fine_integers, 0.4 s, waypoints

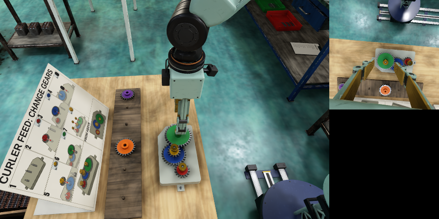R 733 -238 149, 1 0 -100, 5 100 0, 80. Base. Camera 808 171 719, -3 -62 -78, -100 6 -1
73322,-23807,14946,778,31330,-32,8042,0,0,0

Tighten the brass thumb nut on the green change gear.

71041,-29385,21846,757,31387,-3,8039,-1,-10,0
